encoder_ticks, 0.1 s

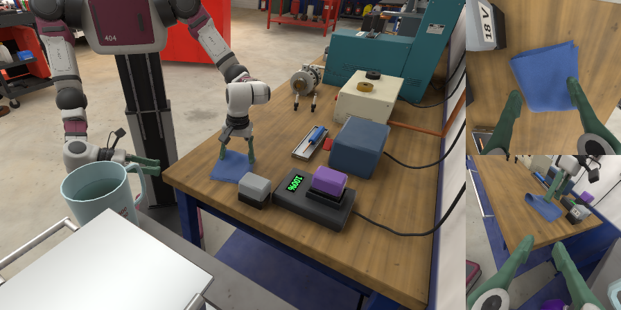R joints 28 -1 43 -107 75 -120, 458 54 935, 1 93 -37, 97 8 21, 34. L joints 25 33 79 -147 104 -22, 453 310 936, 0 0 -100, -40 -92 0, 80. Torso joints 875. Camera 1132 157 1453, -79 16 -59, 20 98 0
2368,2031,2532,830,2899,686,34,2333,2424,2943,371,3235,1794,80,875

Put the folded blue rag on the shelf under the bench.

2368,2031,2532,830,2899,686,34,2332,2422,2942,370,3232,1792,80,875
